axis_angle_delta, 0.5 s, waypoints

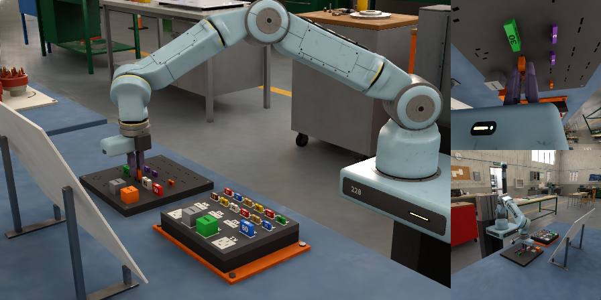R 645 -300 46, 0 0 -100, -100 -1 0, 8. Base. Camera 1204 792 537, -56 -75 -35, -80 60 -2

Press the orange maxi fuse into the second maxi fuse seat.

position: 0.0 6.8 6.8; rotation: 0.81 -0.46 0.36 0.1; gripper: 0.0
base: 0.0 0.0 0.0
